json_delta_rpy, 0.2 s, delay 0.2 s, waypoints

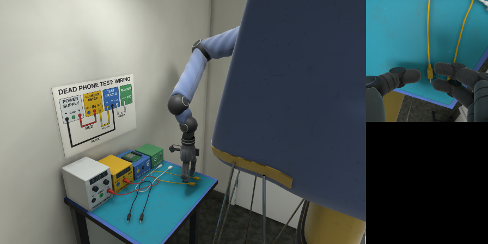R 418 -135 47, 1 -3 -100, 37 -93 3, 20, tips 0 -22 159, 15 20 160, -15 20 160. Camera -67 614 660, 53 -77 -35, -82 -57 1

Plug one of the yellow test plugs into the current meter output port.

{"arm": {"position": {"x": -2.2, "y": -4.0, "z": -14.0}, "rotation": {"roll": 1.3, "pitch": 0.3, "yaw": 10.8}, "thumb": {"thumb_x": 0.0, "thumb_y": -0.2, "thumb_z": 0.1}, "index": {"index_x": 0.0, "index_y": 0.5, "index_z": -0.1}, "middle": {"middle_x": 0.0, "middle_y": 0.5, "middle_z": -0.1}}}
